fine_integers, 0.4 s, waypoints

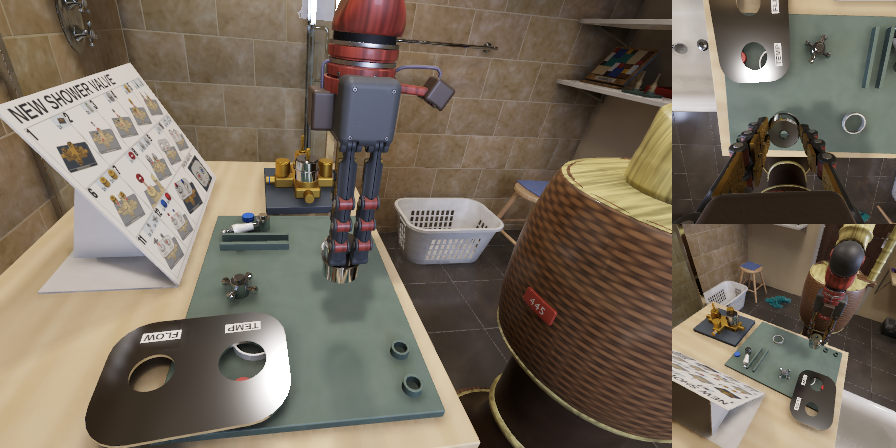R 531 -17 156, 1 1 -100, -1 -100 -1, 43. Camera 631 310 372, -23 -83 -51, -97 22 8
53116,-1662,15556,-31297,193,-78,4327

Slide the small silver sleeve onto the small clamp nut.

52416,-17921,18385,-31360,538,-77,3738
